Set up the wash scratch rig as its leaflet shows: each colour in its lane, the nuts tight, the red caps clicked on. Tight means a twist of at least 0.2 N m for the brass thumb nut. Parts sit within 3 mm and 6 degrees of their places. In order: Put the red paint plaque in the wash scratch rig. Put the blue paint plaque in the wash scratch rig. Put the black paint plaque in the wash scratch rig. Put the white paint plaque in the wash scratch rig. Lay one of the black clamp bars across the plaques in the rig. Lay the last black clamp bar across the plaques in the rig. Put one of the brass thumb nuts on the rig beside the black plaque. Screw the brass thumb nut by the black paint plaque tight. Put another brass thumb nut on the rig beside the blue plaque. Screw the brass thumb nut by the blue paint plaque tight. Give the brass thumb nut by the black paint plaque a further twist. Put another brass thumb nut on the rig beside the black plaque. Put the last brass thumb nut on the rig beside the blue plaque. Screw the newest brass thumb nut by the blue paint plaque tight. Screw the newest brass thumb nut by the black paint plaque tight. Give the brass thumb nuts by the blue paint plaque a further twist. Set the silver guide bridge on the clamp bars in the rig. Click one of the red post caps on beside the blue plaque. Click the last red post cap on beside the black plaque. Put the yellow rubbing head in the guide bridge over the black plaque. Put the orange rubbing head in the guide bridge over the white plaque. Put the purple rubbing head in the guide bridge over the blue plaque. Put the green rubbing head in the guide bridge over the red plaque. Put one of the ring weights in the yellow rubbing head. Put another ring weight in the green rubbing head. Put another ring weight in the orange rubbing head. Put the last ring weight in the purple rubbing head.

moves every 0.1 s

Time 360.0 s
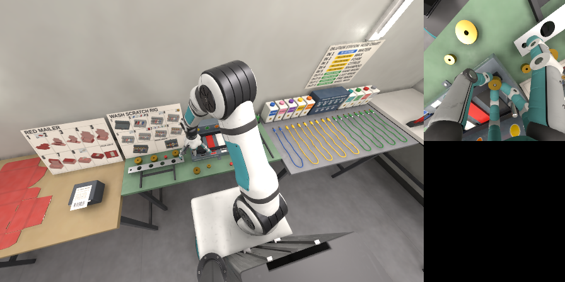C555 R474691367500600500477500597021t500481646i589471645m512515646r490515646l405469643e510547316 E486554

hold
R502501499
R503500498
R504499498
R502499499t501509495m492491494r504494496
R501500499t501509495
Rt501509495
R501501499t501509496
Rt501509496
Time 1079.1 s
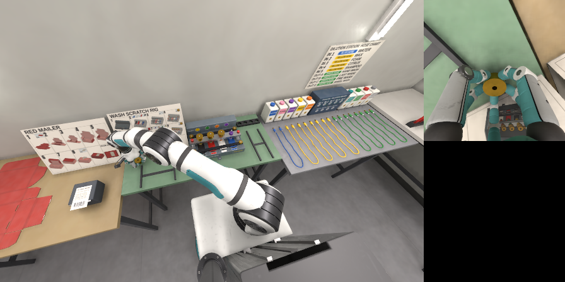C555 R383706356499600505477495597037t500475646i524492646m516522645r483522646l475493646e465596312 E486554

hold
hold
hold
hold
R501496500
hold
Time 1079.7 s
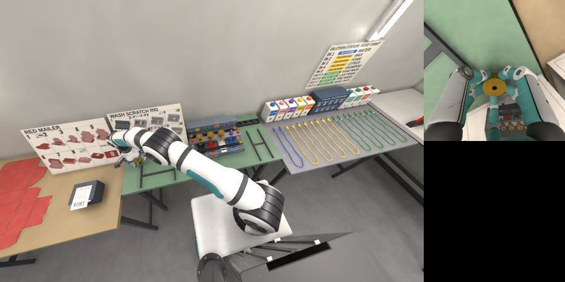C555 R383706356498600505477495597037t500474646i524492646m516521645r484522646l475493646e465596312 E486554

R502497499m481476482
hold
hold
R501490499
R501481499
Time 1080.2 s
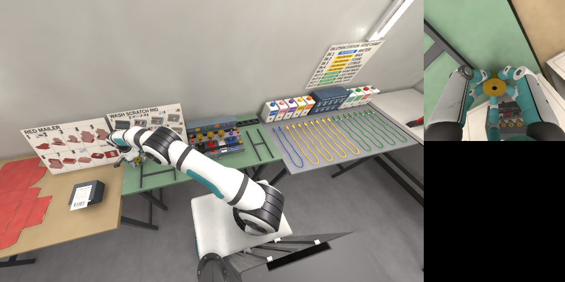C555 R383703356498600505477495597037t500474646i524492646m516522645r483522646l475493646e465595312 E486554

R505471497
R511465497
R521465501500499500500
R531470506500498499500
R539475510500498499500
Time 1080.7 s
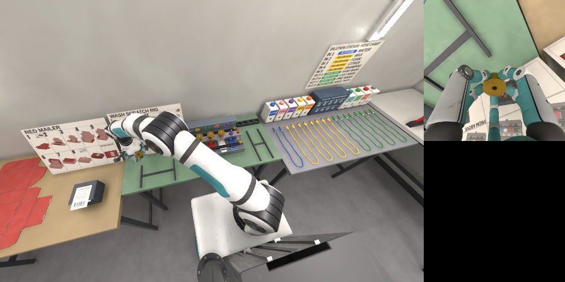C555 R393688358499600505475495597037t500474646i524492646m516522645r483522646l475493646e472578311 E486554

R542478511500498500500m480477482r520475481l531508480
R544480511
R543481510500498499500
R543482510500498499500
R543482509500498500500
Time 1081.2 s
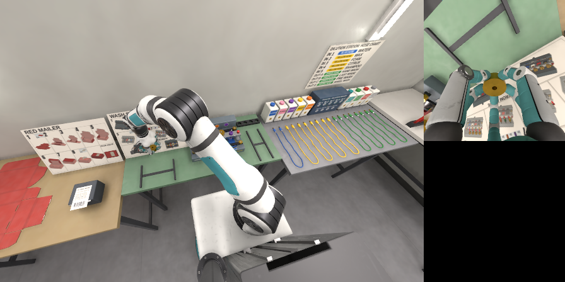C555 R413679363498600505472495596037t500475646i524492646m516522645r483522646l475492646e485561311 E486554

R543482510500498500500
R543482511500498499500
R543482511
R544481510500498499500
R545480510
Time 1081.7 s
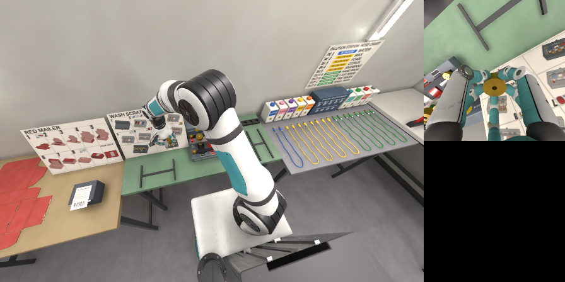C555 R439669370498600505468495595037t500475646i524492646m516522645r483522646l475492646e500549310 E486554

R545481510500498500500
R545483511500498500500
R545486511500498499500
R545491512500498499500
R546496513500497499500
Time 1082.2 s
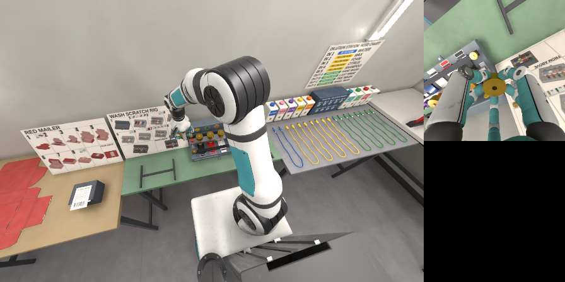C555 R463663377498600505464495593037t500475646i524492646m516522645r483522646l475492646e513541307 E486554

R546498512500497500500
R546497511500497500500
R545497510500497499500i471510482m480477483
R545498510500497499500
R545499511500497500500
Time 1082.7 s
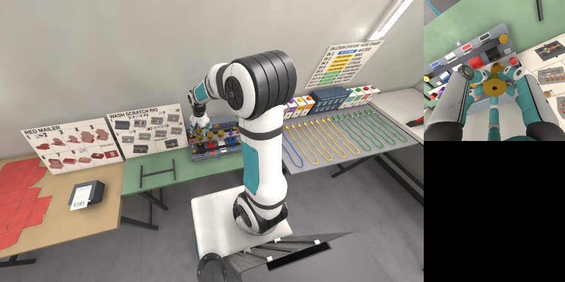C555 R484663383498600504459495591037t500475646i524493646m516522645r483522646l475492646e523539307 E486554

R545499511500498500500
R545499511500498499500
R545500511500497499500
R547500513501497499500
R548501513501497500500
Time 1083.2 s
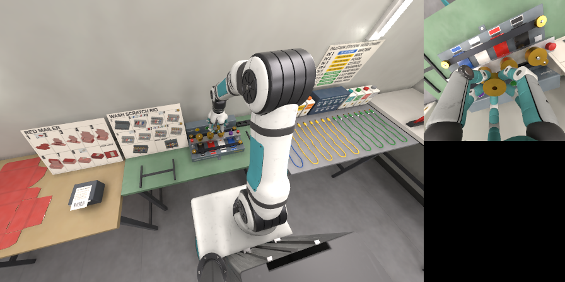C555 R509663390498600504454495589037t500475646i524493646m516522645r483522646l475492646e531538309 E486554

R548502512500497500500i471509482r521476480
R545502511500497499500
R537504509
R528506506
R519507504
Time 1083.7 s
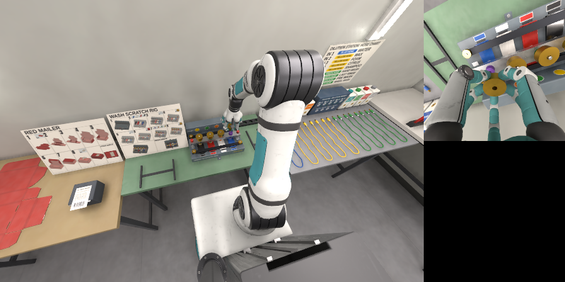C555 R530666396498600504451496587037t500475646i524493646m516522645r483522646l475492646e537540313 E486554

R512506503
R506502502
hold
hold
R500499498
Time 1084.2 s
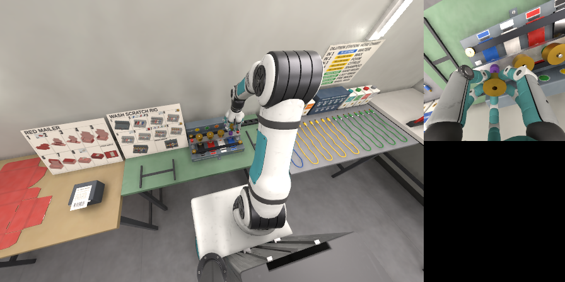C555 R533668397498600504451495587037t500475646i524493646m516522645r483522646l475492646e538541315 E486554

hold
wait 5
R501500499
R500502498i471508482r522476480l531509480
R500503499
R500503500
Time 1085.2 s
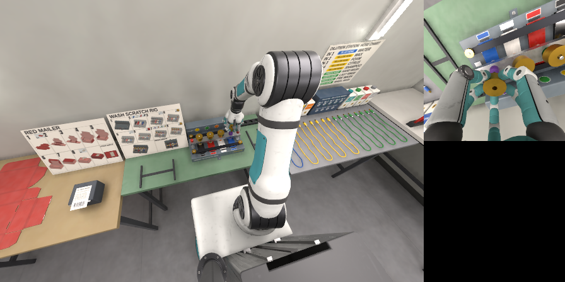C555 R533669397498600504451496587037t500475646i524492646m516522645r484522646l475493646e538541316 E486554

R501503500
R501502499
R501501499m479478482
R501501499
R500501499
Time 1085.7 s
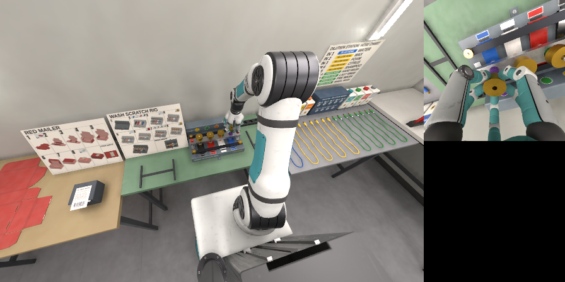C555 R533671397498600504451495587037t500475646i524492646m516522645r484522646l475493646e538542317 E486554

hold
R500501499
R501502498
R500502498
R500502499
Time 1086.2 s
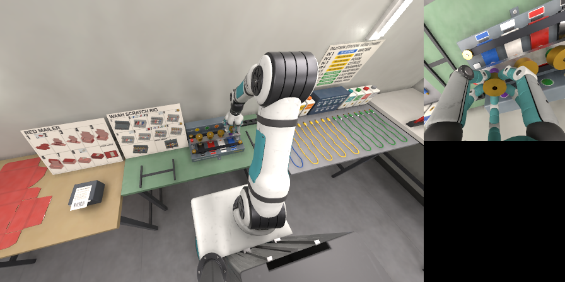C555 R532673396498600504451496587037t500475646i524492646m516522645r484522646l475493646e538542318 E486554

R500503499
R500504499
R501504499
R502503499
R502503499
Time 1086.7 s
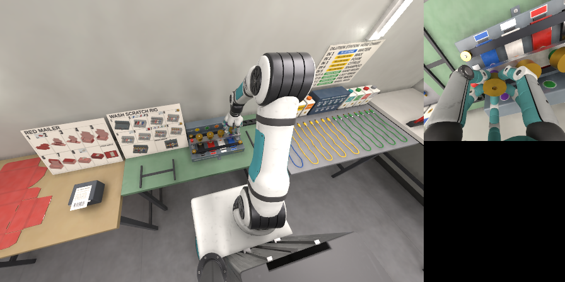C555 R533675396498600504451496587037t500475646i524492646m516522645r484522646l475493646e538543319 E486554

R501503499t499521489i471510482m478478482l531507480
R500503499
R500502499
R501501499
R501500500
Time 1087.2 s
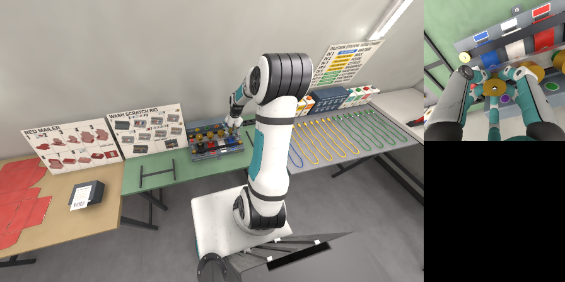C555 R533678396498600504451496587037t500475646i524493646m516522645r484522646l475492646e537544320 E486554

hold
hold
R501499499
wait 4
Ri471508482l531509480
R500499499
hold
